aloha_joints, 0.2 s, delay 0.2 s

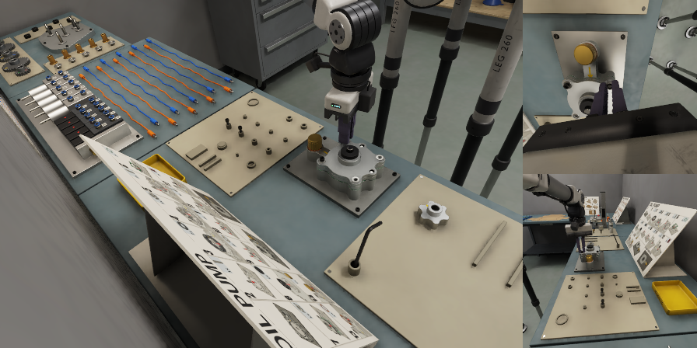R joints 49 107 -93 138 -81 76 153, 543 114 69, 1 0 -100, -90 -43 0, 9. Torso joints 577. Base. Camera 923 521 527, -28 -65 -71, -85 51 -13
[0.847, 1.868, -1.616, 2.410, -1.406, 1.322, 2.666, 0.08, 0.577, 0.000, 0.000, 0.000]

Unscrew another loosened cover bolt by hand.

[0.847, 1.869, -1.616, 2.410, -1.406, 1.322, 2.661, 0.06, 0.577, 0.000, 0.000, 0.000]
